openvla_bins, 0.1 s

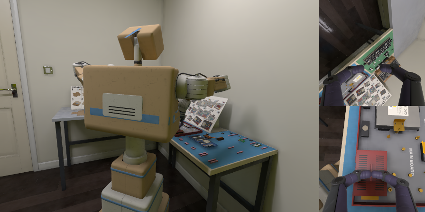R 120 173 1098, -20 81 55, 90 -6 42, 0, tips 0 -9 130, 0 6 131. L -255 -63 1281, 33 66 67, -2 -70 71, 32, tips 0 25 130, 0 -24 130. Base. Camera 400, 4 -98 -19

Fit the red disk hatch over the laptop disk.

128 129 128 128 128 128 1 128 128 128 128 128 128 128 128 128 128 128 128 65 128 128 128 128 128 128 128 128 128
